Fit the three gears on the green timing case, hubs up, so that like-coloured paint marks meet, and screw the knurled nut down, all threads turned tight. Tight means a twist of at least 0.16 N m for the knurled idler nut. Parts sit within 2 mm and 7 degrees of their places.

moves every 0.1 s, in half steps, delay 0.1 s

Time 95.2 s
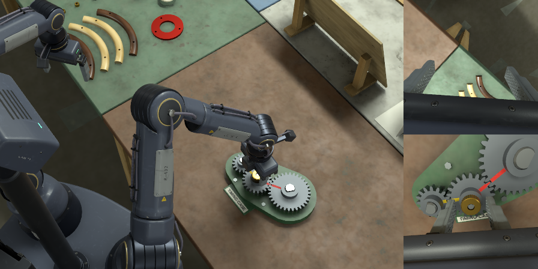C558 R517872449501600500554499416045e460763433 L387830507500600499404500528108e347742447

R499498498500378500500
R499498498501376502500
R499498498501376502500
R501498497500372500500
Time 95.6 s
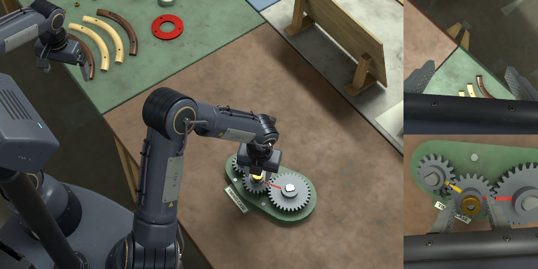C558 R517872449500600500599500483045e468757426 L387830507500600499404500528108e347742447

R499498498502374499500
R498498496501374502500
R498500496501378502500
R499500498500374500500
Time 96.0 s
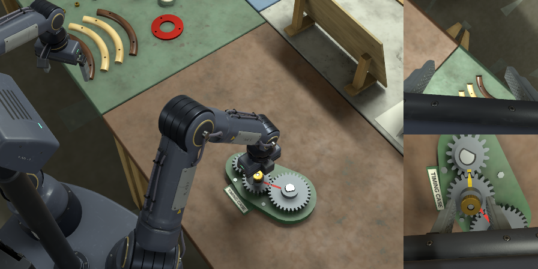C558 R517872449500600500574500567045e477754418 L387830507500600499404500528108e347742447

R499498498500376500500
R499498498500374500500
R499498498500376500500
R500498500500402500500
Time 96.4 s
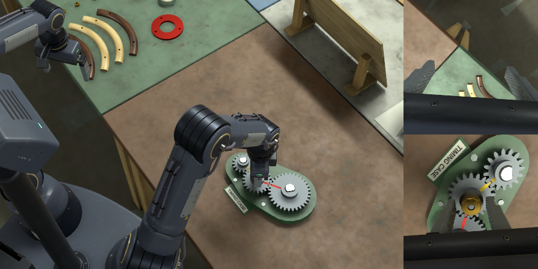C558 R517872449499600500493500600045e484753411 L387830507500600499404500528108e347742447

R500498500500450500500
hold
R497500497500500500500
hold
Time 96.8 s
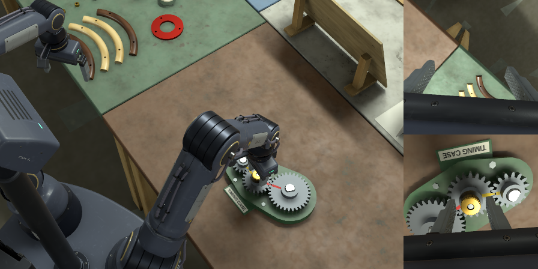C558 R518872449500600499451500587045e488754408 L387830507500600499404500528108e347742447

hold
hold
R499498498501500502497
hold
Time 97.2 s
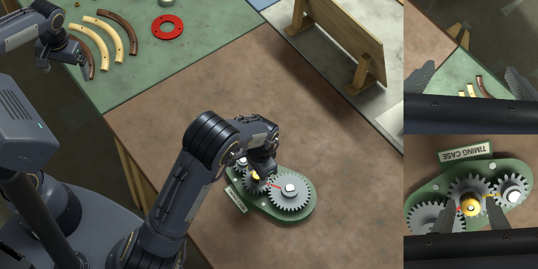C558 R517872449499600499451500587045e488754408 L387830507500600499404500528108e347742447

hold
R499498498500500500497
hold
R499498498499500498497
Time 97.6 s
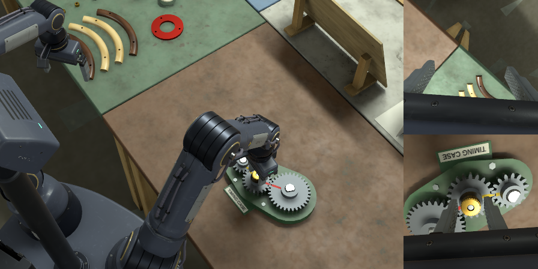C558 R517872449499600500451500587039e488754408 L387830507500600499404500528108e347742447

hold
R499500498500500500497
hold
R500500500500500500497
